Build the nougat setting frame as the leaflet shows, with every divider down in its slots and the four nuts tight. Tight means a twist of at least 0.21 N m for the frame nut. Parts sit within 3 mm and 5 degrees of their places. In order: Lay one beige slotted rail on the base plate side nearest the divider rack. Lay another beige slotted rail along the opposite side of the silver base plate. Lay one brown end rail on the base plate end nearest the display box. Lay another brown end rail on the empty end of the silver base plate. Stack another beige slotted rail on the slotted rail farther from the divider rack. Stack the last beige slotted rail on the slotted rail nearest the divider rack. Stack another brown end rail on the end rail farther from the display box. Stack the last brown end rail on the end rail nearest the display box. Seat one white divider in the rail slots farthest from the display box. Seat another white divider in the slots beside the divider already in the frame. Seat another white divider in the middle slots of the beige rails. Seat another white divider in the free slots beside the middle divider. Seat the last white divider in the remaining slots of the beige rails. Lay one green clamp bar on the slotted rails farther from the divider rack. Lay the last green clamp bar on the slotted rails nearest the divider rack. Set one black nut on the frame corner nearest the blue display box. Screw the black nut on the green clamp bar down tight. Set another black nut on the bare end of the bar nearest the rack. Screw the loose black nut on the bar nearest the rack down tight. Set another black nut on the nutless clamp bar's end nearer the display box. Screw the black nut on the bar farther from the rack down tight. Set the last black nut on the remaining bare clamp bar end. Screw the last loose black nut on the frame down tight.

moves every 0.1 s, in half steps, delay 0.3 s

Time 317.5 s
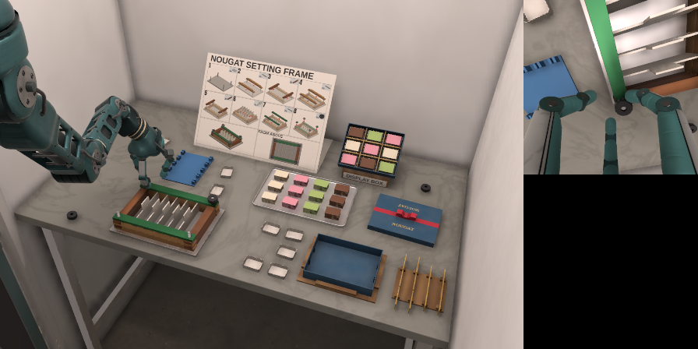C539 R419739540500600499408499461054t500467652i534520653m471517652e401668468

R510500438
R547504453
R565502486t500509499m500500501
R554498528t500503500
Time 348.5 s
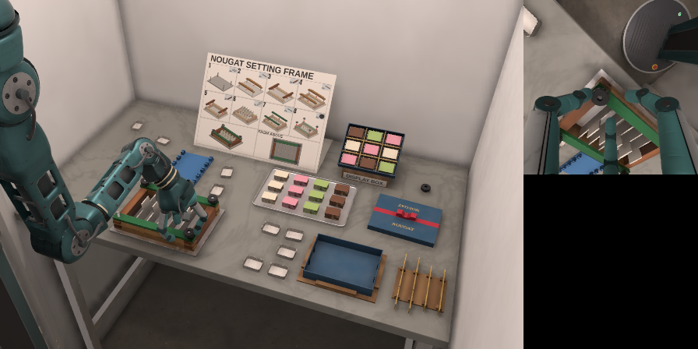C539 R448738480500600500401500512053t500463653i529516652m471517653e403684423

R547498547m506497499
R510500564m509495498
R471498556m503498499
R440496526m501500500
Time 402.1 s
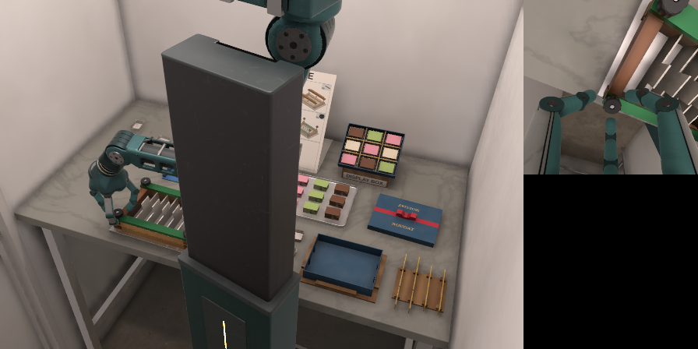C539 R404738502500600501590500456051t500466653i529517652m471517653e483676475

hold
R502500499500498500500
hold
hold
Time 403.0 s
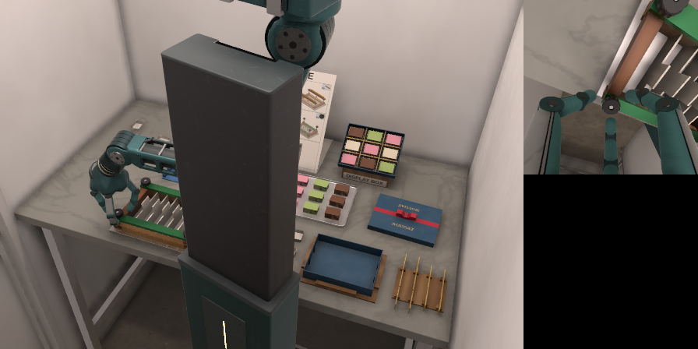C539 R404739502500600500590500457048t500468653i528516652m472516653e483676475

Rt500505500i496497500m505497500
Rt500505500i496497500m505497500
Rt500505500i496497500m505497500
Rt500505500i496497500m505497500
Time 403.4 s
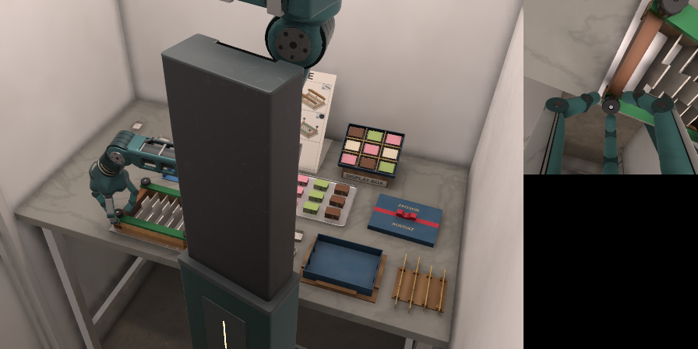C539 R404739502500600500590500457035t500474652i523513653m478513653e483676475

Rt500505500i496497500m505497500
R500500500500506500500t500501499i499499499m502499499
R501500502500530500500t500512493i484491491m516491490
R501502502500554500500t500524486i471483479m530483478
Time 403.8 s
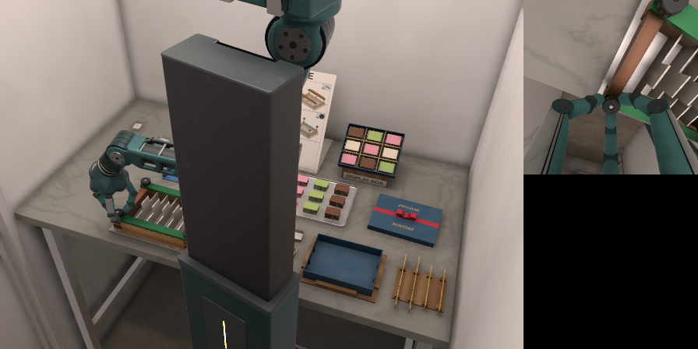C539 R404739502500600500590500457025t500480653i519511653m483510653e483676475

R500500500500566500500t500532480i463479470m538478467
R500498500500568500500i465480472m537479469
R500498500500570500500t500530481
R502496499500570500500
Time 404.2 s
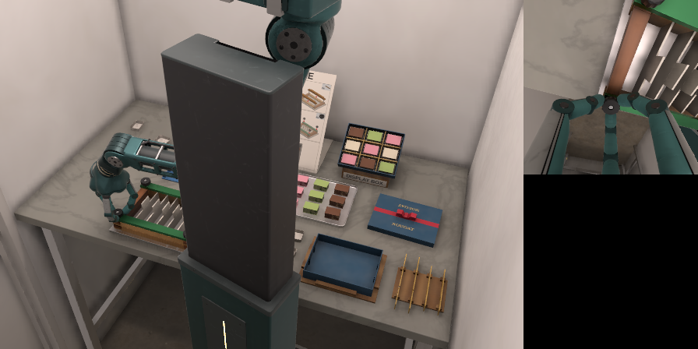C539 R404739502500600500575500434021t500481651i517510651m484509652e481675474

R502496499500570500500
R500496500500568500500
R500496500500570500500
R502496499500566500500
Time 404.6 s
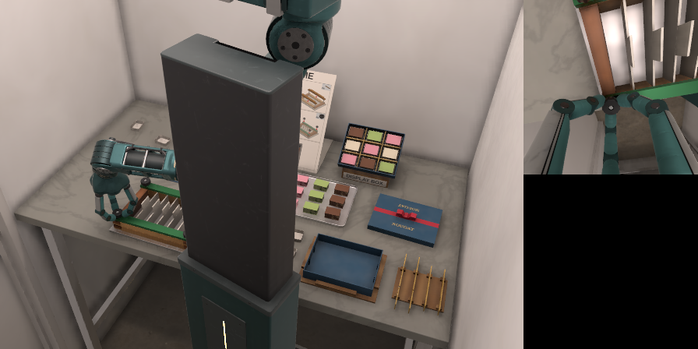C539 R404739502499600500533500406020t500482651i516510651m485509652e474672473

R502496499500550500500
R502496499499534498500
R502498499500498500500
hold
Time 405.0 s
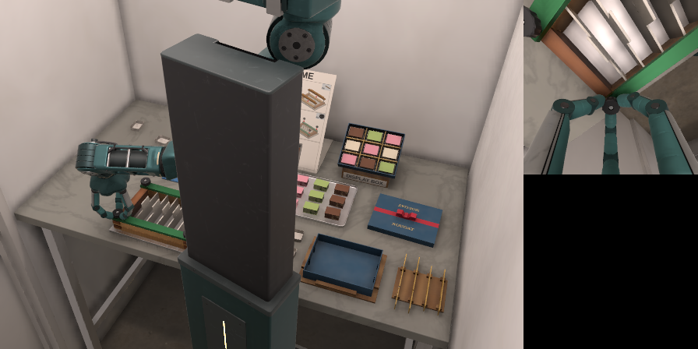C539 R404739502499600500486500401020t500482651i517510651m485509652e465666474

R502498499
R502500499500500500500
hold
R502498499
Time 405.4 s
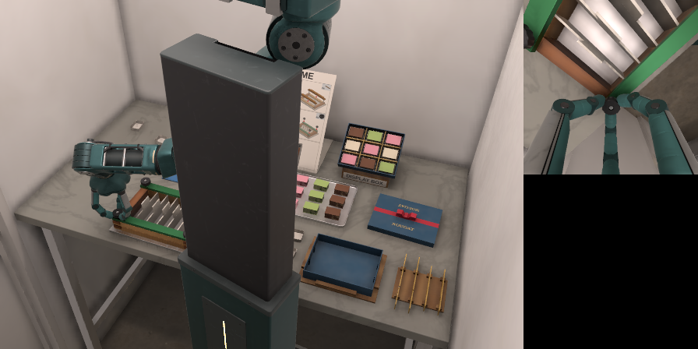C539 R404739502499600500484500401020t500482651i517510651m485509652e465666474

R502498499500486500500
R502498499500470500500
R502498499500474500500t500528483i466480474m535479471
hold
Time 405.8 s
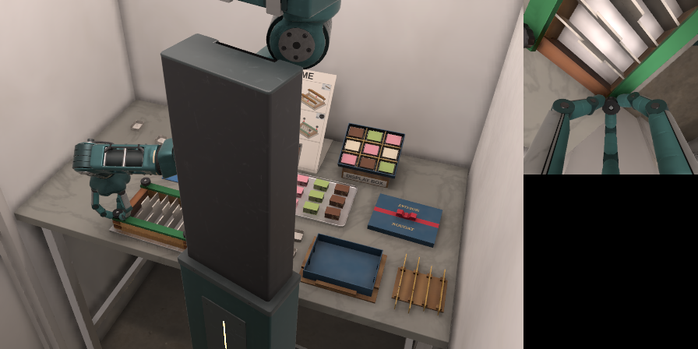C539 R404739502499600500486500401020t500482651i517510651m485509652e466667474

Rt500530482i465480473m536478469
hold
Rt500526485i469482478m532481475
Rt500511495i486492493m515491492
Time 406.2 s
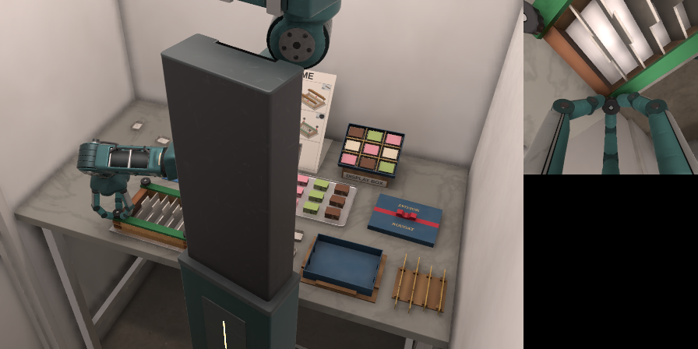C539 R404739502499600500499500400020t500482651i517510651m485509652e468668473

Rt500499500i500500501m500500501
Rt500499500i501500500m499500500
Rt500499499i501501499m499501499
Rt500499499i501501499m499501499
Rt500496499i504502499m497502499
Rt500490501i508504501m491505500
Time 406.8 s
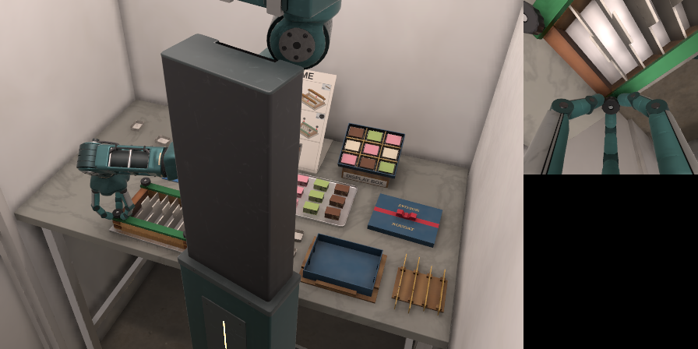C539 R404739502499600500500500400025t500479652i518511652m482510653e469668473

Rt500492501
Rm495503500
Rm498501500
R500490500
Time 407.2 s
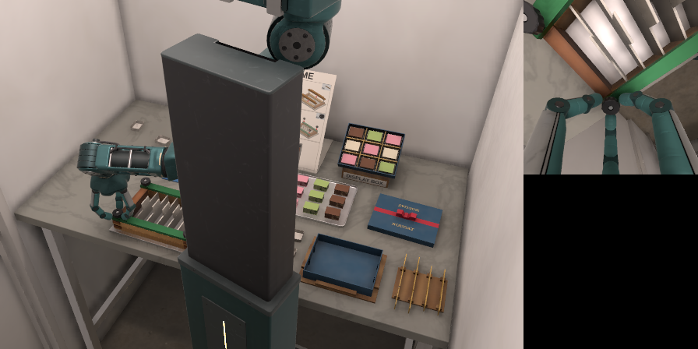C539 R404739502499600500500500400038t500472652i523513652m477513652e469668473

R500476500
R500460500
R500446500
R502438499
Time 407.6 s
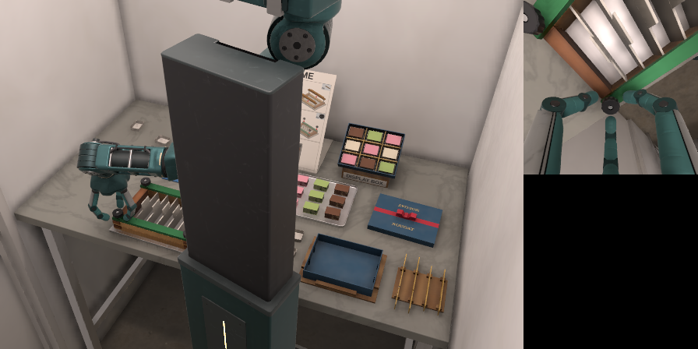C539 R404737502499600500500500400044t500470652i526515652m474515652e469669473

R505436497
R513438495
R521440494
R529450492499500498500
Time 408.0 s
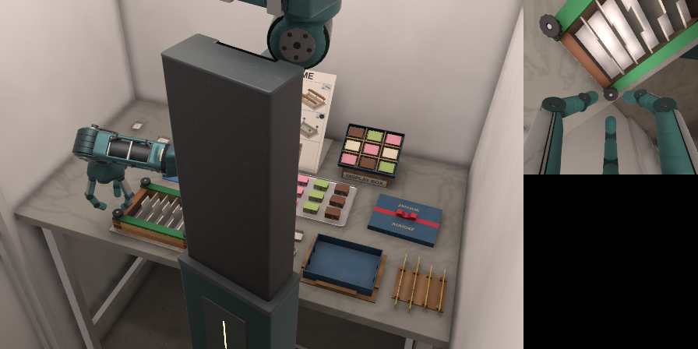C539 R404726502499600500500500400044t500470652i526515652m474515652e470670473

R535462489
R530478489501500497500
R522490491
R512496496499500498500
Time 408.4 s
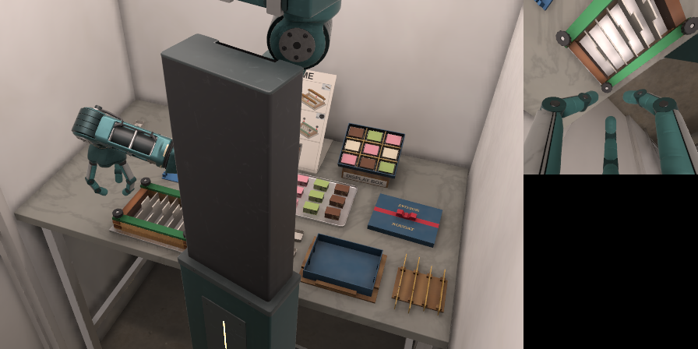C539 R409714500499600500500500400044t500470652i526515652m474515652e474672472

R504500498
R500500500
hold
hold
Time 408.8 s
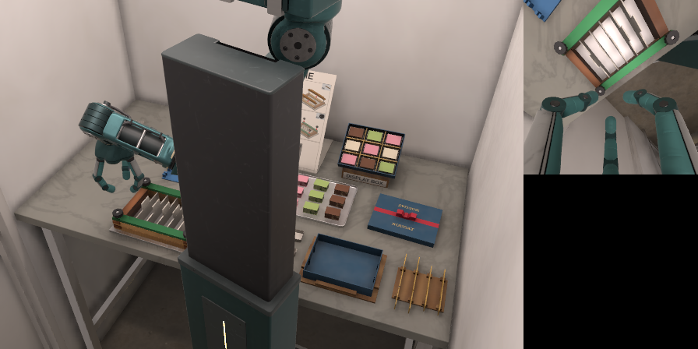C539 R414711499500600500500500400044t500470652i526515652m474515652e476673471

hold
hold
R498498501
hold
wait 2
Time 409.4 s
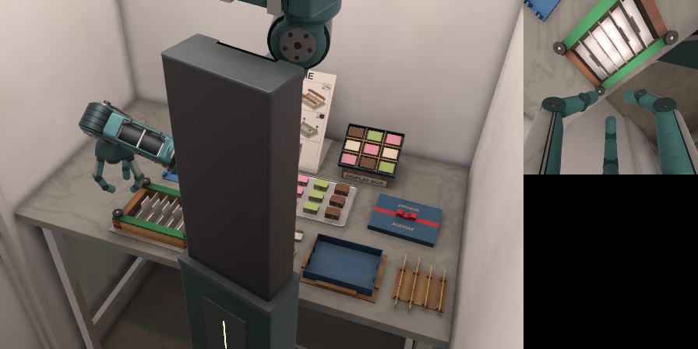C539 R414711499500600500500500400044t500470652i526515652m474515652e476673471

hold
hold
hold
hold
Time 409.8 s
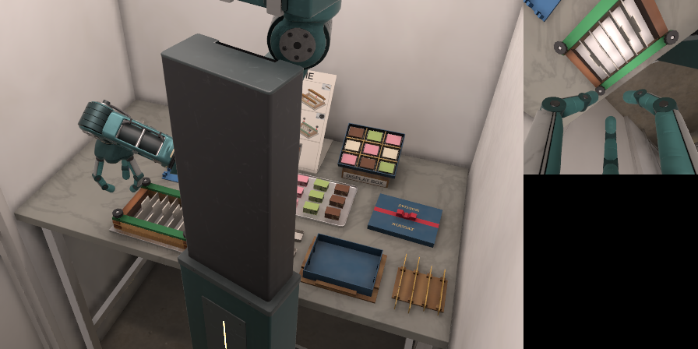C539 R413711499500600500500500400044t500470652i526515652m474515652e476673472

hold
hold
hold
hold
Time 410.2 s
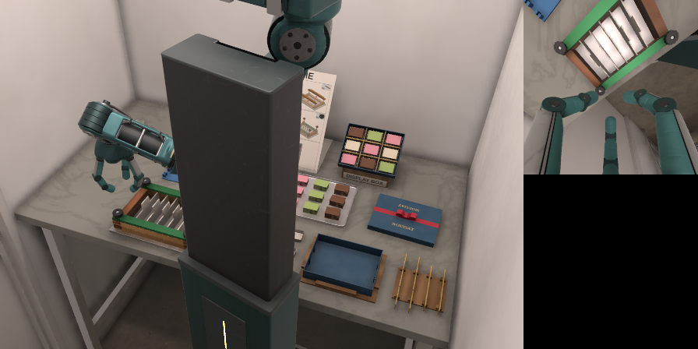C539 R413711499500600500500500400044t500470652i526515652m474515652e476673472

done
